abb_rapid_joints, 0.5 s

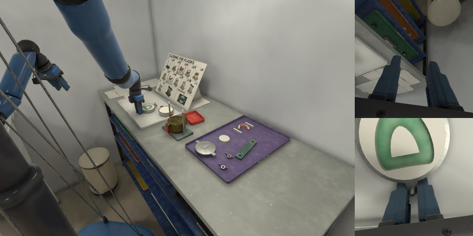R joints -14 34 40 0 -74 -123, 592 -90 19, 0 0 -100, -68 -74 0, 16. L joints 0 -10 139 0 -104 -2, 417 217 250, 42 0 -91, 2 100 1, 38. Torso joints 842. Base. Camera -365 -518 580, 84 17 -52, 16 -99 -6
T_ROB_R: MoveAbsJ [-13.9,33.7,40.5,-0.2,-74.2,-123.4], vmax, fine, tool0;
T_ROB_R: g_MoveTo 15.8;
T_ROB_L: MoveAbsJ [0.3,-10.2,138.9,0.2,-104.0,-1.6], vmax, fine, tool0;
T_ROB_L: g_MoveTo 37.7;
Set_torso [842.0];
Set_base [0.0,0.0,0.0];

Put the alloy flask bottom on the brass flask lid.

T_ROB_R: MoveAbsJ [-13.7,31.4,48.7,-0.1,-80.2,-123.6], vmax, fine, tool0;
T_ROB_R: g_MoveTo 0.0;
T_ROB_L: MoveAbsJ [0.4,-10.3,139.1,0.2,-104.0,-1.6], vmax, fine, tool0;
